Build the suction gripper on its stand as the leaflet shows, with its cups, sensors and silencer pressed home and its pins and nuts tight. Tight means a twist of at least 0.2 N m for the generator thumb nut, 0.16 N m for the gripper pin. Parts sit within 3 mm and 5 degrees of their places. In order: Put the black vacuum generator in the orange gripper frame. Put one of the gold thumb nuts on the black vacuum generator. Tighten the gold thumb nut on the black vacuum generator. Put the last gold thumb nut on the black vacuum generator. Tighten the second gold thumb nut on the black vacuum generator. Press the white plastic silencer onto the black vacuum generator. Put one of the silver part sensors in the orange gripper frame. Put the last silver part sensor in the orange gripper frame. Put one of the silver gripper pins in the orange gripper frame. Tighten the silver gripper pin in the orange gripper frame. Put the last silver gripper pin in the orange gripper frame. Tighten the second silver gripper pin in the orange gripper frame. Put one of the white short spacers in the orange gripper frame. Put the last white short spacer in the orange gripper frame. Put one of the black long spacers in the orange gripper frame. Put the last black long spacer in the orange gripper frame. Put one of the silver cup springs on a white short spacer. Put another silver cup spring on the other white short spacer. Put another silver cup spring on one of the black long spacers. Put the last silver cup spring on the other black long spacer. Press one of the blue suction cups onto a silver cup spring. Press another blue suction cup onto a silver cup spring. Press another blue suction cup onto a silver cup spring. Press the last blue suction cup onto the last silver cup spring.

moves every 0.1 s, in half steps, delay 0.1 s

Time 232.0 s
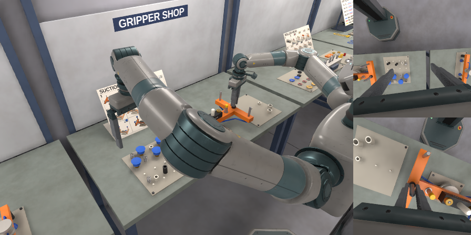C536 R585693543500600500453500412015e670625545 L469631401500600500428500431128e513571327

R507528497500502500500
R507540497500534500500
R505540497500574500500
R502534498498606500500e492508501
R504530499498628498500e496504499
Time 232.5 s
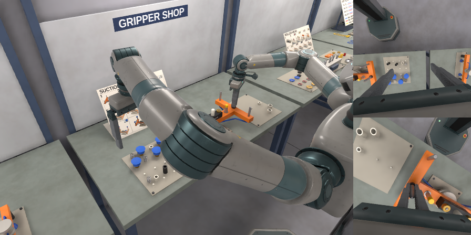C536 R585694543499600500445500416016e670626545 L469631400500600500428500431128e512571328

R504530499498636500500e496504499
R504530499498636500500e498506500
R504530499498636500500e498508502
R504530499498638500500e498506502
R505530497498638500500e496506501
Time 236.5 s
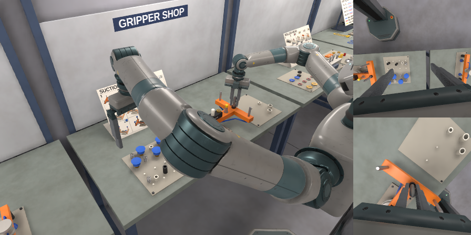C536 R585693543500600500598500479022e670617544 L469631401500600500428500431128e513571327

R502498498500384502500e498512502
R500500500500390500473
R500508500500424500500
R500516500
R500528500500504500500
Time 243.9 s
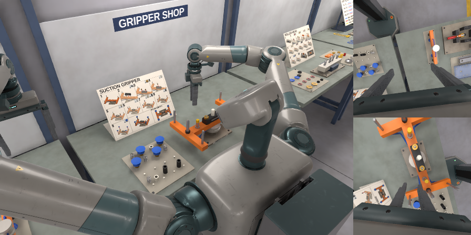C536 R523669513500600500518500402038e607604496 L385631391500600500418500443128e416572312

R485494471500458500500
R480496462500456500500
R478502453500456500500
R475506447500456500500
R472508442500456500500
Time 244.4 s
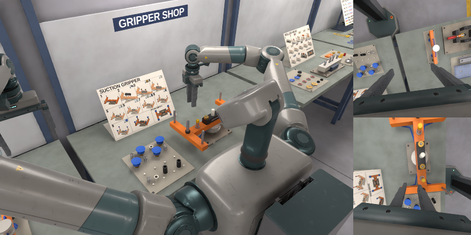C536 R519668505500600500548500412038e603604496 L385631391500600500418500443128e417572312

R468508439500456500500
R467508437500454502500
R467510435500454502500
R469510436498456500500
R473510434498456500500
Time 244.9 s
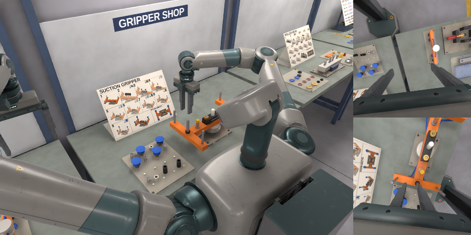C536 R512670493500600501573501432038e597605497 L385631391500600500418500443128e417572312

R473510436498456500500
R470510438500456502503e458500497
R467510437500456502500
R467512435500454500496
R465512435500454500500
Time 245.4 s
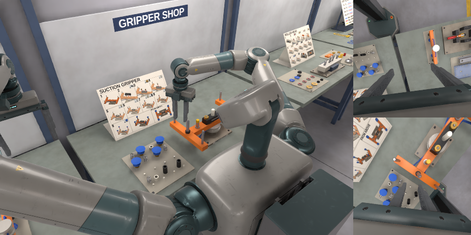C536 R505673479500600500592500460041e588605496 L385631391500600500418500443128e417572312

R465514437500456500500
R467514437500456502500
R468514437498456502500
R468516437498456500500
R470518440500456500500
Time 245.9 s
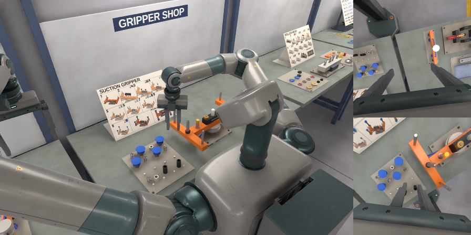C536 R496677464500600500600500498037e574607494 L385631391500600500418500443128e417572312

R472522440500454500500
R472522440500454502500
R472526440500456502500
R470528438500456502500
R472532438500456500500
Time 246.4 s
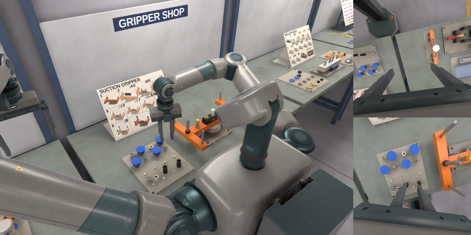C536 R489681452500600500596500529037e564610492 L385631391500600500418500443128e417572312

R474534439500456500500
R476538443498456500500
R475542447498456502500
R474544451500456502500
R477548455500454502500
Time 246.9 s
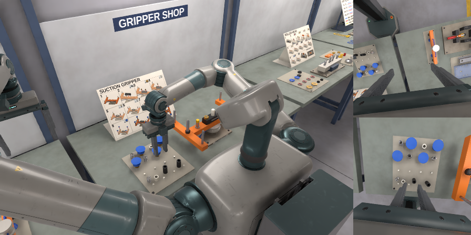C536 R482691438500600500578500562037e549617487 L385631391500600500418500443128e417572312

R478548462500454500500e456532482
R484550467500456500500
R488546476500456502500
R495544483500456502500
R498538489500456502500
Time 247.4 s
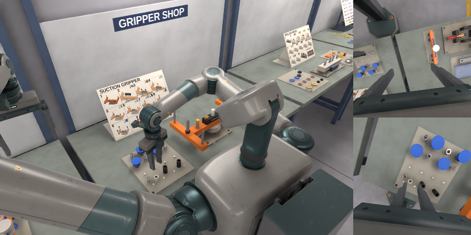C536 R477701431500600500555500584037e542623485 L385631391500600500418500443128e416571312

R501532494500456500500
R501524496500456500500
R502516498500458500500
R502508498500470502500
hold
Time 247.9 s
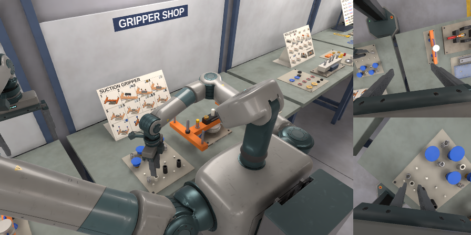C536 R477708429500600500523500597037e540628484 L385631391500600500418500443128e416571312

hold
R504498499500500500500
hold
R504502501
R502512500
R502524500
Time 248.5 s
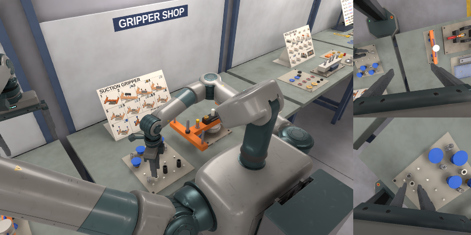C536 R477709429500600500517500599037e541629484 L385631391500600500418500443128e416571312

R504536501
R504544503
R502540502
R502530500
R502516498
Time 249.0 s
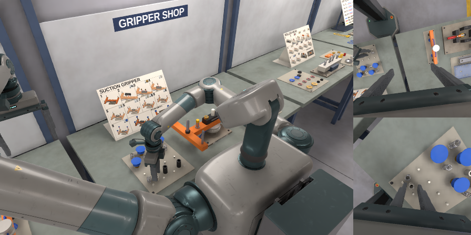C536 R477718430500600500517500599037e540635484 L385631391500600500418500443128e416571312

R503506496
hold
R502498498
R502498500500500500463
hold
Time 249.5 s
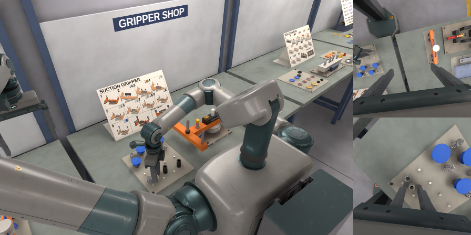C536 R477719429500600500517500599037e540636484 L385631391500600500418500443128e416571312

hold
R502498498
R502496498
R500484498
R500468500
R502444500
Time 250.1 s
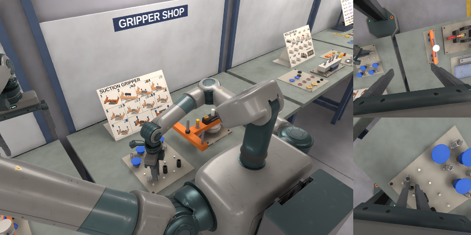C536 R476716429500600500517500599021e540634484 L385631391500600500418500443128e416571312

R506422503
R512398510
R519382520e529422507
R528376536
R538382547
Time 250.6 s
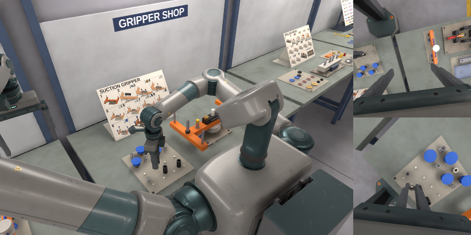C536 R478698432500600500517500599021e543624485 L385631391500600500418500443128e417571312

R548394561
R554408571
R561424582
R567438591
R572454598
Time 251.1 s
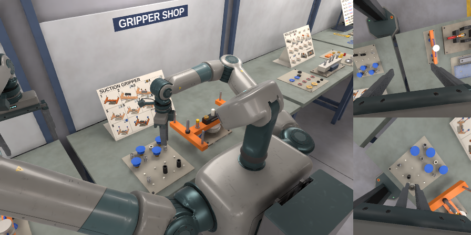C536 R489676447499600499517501599021e560611491 L385631391500600500418500443128e417572312

R575466601
R577478603
R575486605
R574492607e596512517
R574494607e593510513
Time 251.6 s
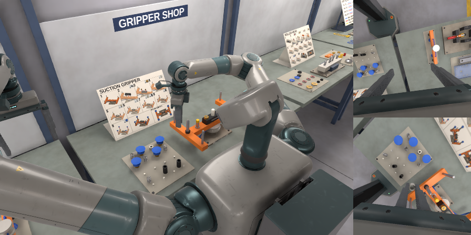C536 R505670470500600499517501599021e583611497 L385631391500600500418500443128e417572312

R574492607
R574490609
R574488609
R572484608
R572486606
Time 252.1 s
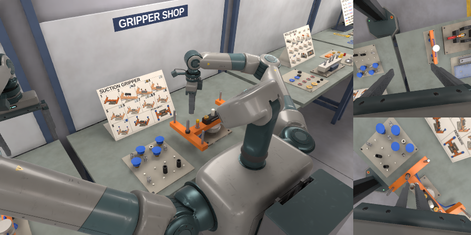C536 R523668497500600499517501599021e607615499 L385631391500600500418500443128e416572312

R573490604
R573494604
R573494604e546506494
R574496607
R576498609
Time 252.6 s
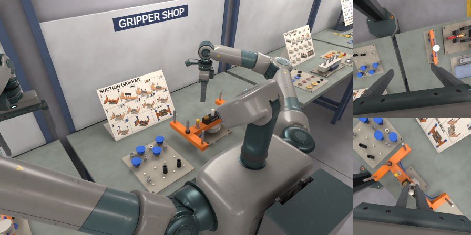C536 R537667518500600499517501599021e617617498 L385631391500600500418500443128e416572312

R576498611
R576500611
R574502611
R574508607
R575514605
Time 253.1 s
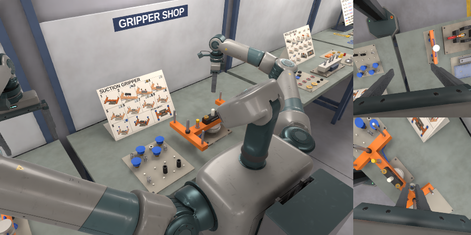C536 R554667543500600498517502599021e623619497 L385631391500600500418500443128e416572312

R572520598
R562532586
R547544569
R527546543
R511540520
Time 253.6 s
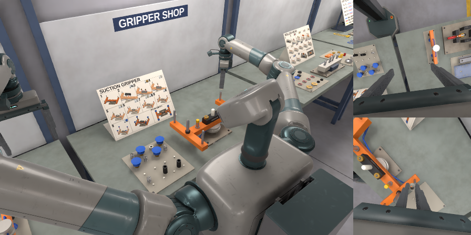C536 R568674562500600498517502599021e621622498 L385631391500600500418500443128e416572312

R503524507
hold
R500500498
hold
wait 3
R497496495
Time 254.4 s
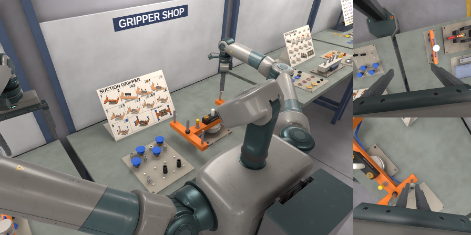C536 R568679564500600500517500599021e621625499 L385631391500600500418500443128e416572312

hold
hold
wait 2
R498500498
R498502500
R498506500
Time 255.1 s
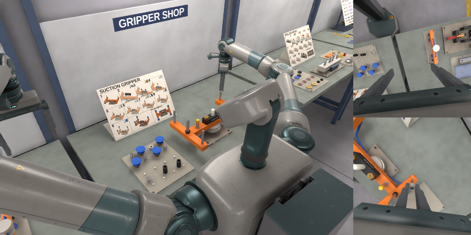C536 R567679564500600500517500599021e621625499 L385631391500600500418500443128e416572312

R500510500
R500514498
R500518498
hold
R500508498
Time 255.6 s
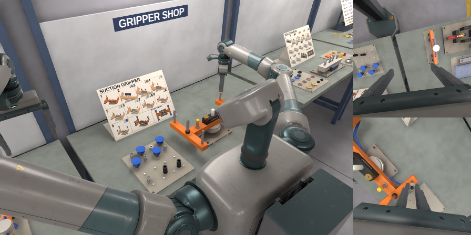C536 R567682564500600500517500599021e621626499 L385631391500600500418500443128e416572312

hold
hold
hold
R500510498e496498499
R498522498
R500536498
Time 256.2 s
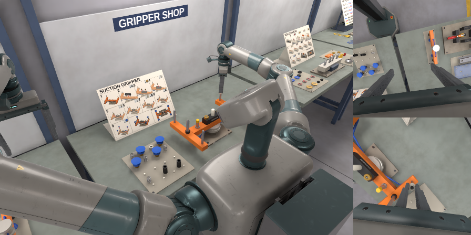C536 R567683564500600500517500599021e621626499 L385631391500600500418500443128e416572312

R500546498
R500548500
R498542502
R498532502
R498524502
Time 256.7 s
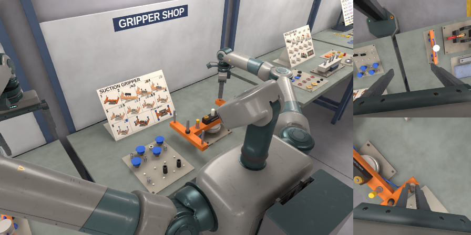C536 R567693564500600500517500599021e622630499 L385630391500600500418500443128e417572312

hold
R498506502502500502525
hold
hold
hold
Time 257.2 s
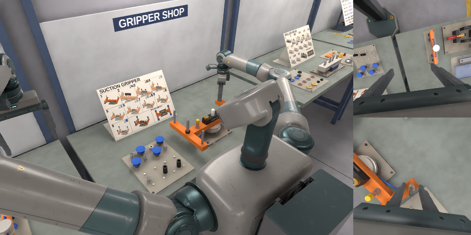C536 R567696565500600499517501599046e621631499 L385631391500600500418500443128e417572312

R503492496
R503476496
R503454496
R503426496500510500503
R499404492500520498500
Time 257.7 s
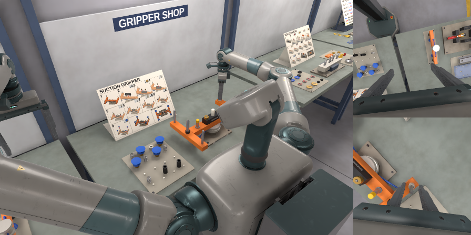C536 R567689565499600500519501598046e622628499 L385631391500600500418500443128e417572312

R482398476500528498500
R460402460500530500494
R435424442500530500500
R419448431500530500500
R410470423500528500500
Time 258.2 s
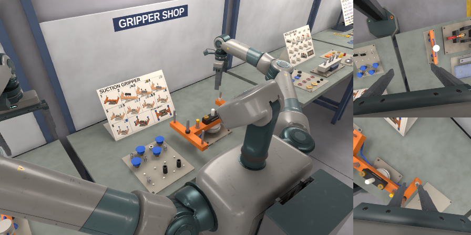C536 R559671557500600500538500593043e619621498 L385631391500600500418500443128e417572312

R407482420500528500500
R407490416498530500500e457486504
R408498412498530500497
R406502412498530502507
R404504412500530502500
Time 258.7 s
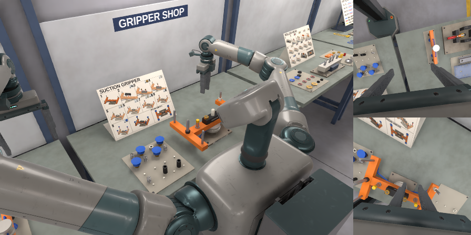C536 R536668538500600500560500580040e610617499 L385631391500600500418500443128e417572312

R402502411500530502500
R404502414500530500500
R403502416498530500500
R403502418498530502503
R401500417500530502500e416486493
